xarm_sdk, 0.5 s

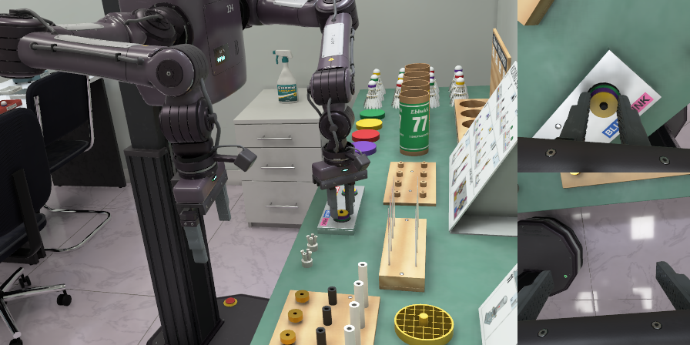R 319 -480 169, 0 10 -100, 13 -99 -10, 110. L 429 -111 37, 0 0 -100, -72 -70 0, 28. Camera 771 -1191 618, -41 83 -38, 91 40 -11
right.set_servo_cartesian([319.3, -479.6, 168.6, -174.4, -1.0, 7.5])
right.set_gripper_position(850)
left.set_servo_cartesian([429.1, -110.5, 37.3, 180.0, 0.2, -45.9])
left.set_gripper_position(216)

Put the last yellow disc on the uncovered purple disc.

right.set_servo_cartesian([342.0, -419.7, 125.9, -173.5, -1.7, 22.3])
left.set_gripper_position(146)
